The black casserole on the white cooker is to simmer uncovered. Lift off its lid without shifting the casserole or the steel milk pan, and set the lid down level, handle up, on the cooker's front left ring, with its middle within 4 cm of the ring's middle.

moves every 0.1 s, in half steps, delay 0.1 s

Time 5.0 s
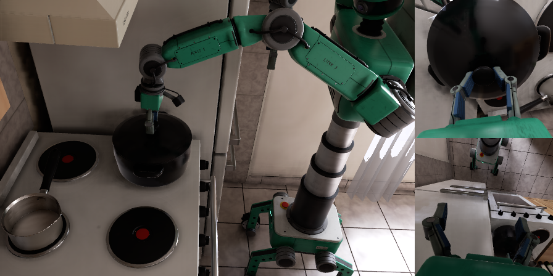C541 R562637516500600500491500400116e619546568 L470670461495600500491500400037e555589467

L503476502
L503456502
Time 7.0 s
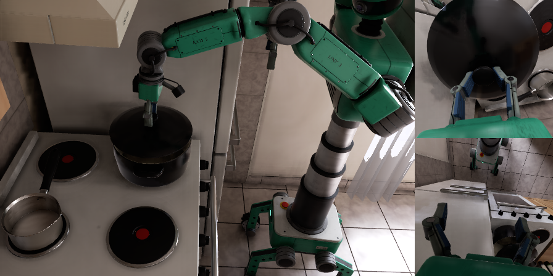C541 R561637516500600500491500400116e619546568 L471658451495600500491500400037e557583460

L502486387
L505486391
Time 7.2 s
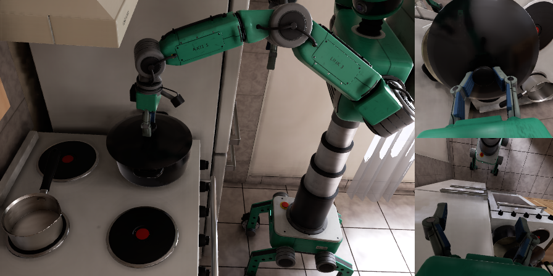C541 R561637516500600500491500400116e619546568 L471658439496600500491500400037e555583453

L508486396
L510486395499500502500
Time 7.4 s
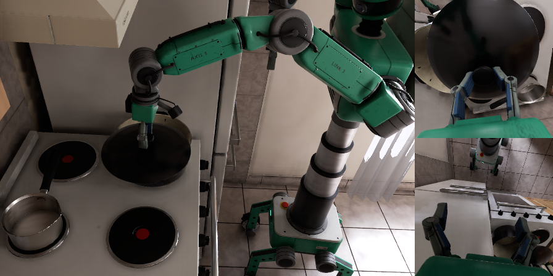C541 R561637516500600500491500400116e619546568 L470658427496600501491500400037e555583446

L509488392
L507492391
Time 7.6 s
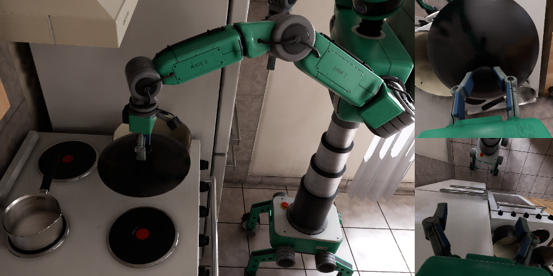C541 R561637516500600500491500400116e619545568 L471658415495600500491500400037e554584439

L503494393e481546429
L504508399
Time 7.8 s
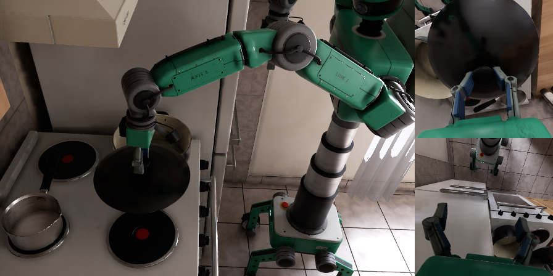C541 R561637516500600500491500400116e619546568 L471658403495600500491500400037e553588431

L506530414
L508562450
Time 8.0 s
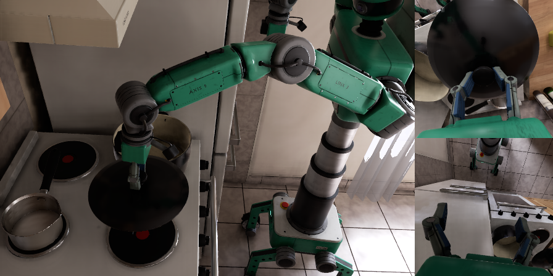C541 R561637516500600500491500400116e619546569 L471661392495600500491500400037e551592425

L509588487
L509600516
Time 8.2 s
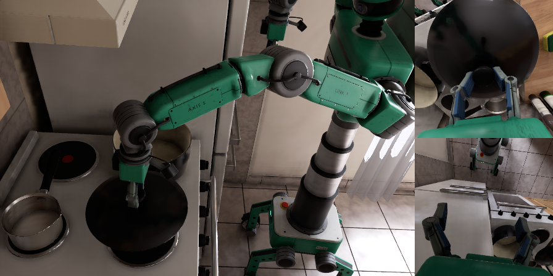C541 R561637516500600500491500400116e619546569 L471670387495600500491500400037e550596424

L508598527
L508582527
